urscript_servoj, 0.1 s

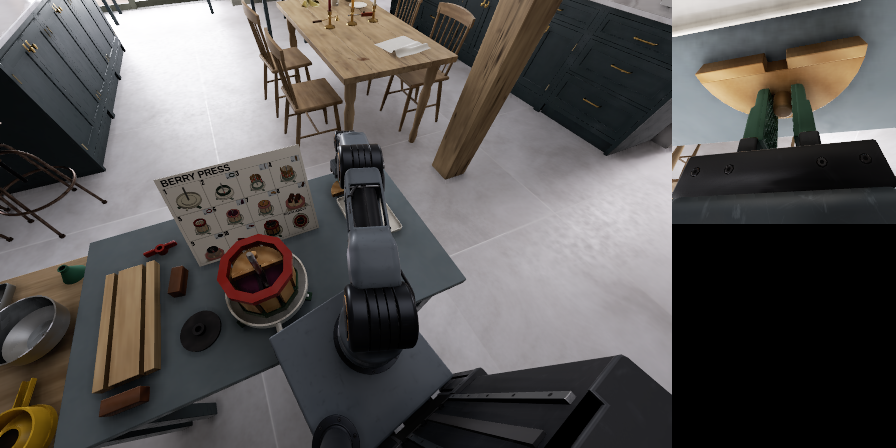R joints 29 71 52 0 56 -21, 590 -297 792, 0 0 -100, 15 99 0, 17. Torso joints 505. Base. Camera 0 127 1522, 48 -31 -82, -55 -84 0
servoj([0.5103, 1.2425, 0.9144, -0.0012, 0.9859, -0.3585])
rq_move(209)
set_torso([0.505])
set_base([0.000, 0.000, 0.0000])

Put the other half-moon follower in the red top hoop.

servoj([0.5102, 1.2282, 0.9269, -0.0013, 0.9875, -0.3585])
rq_move(255)
set_base([0.000, 0.000, -0.0003])
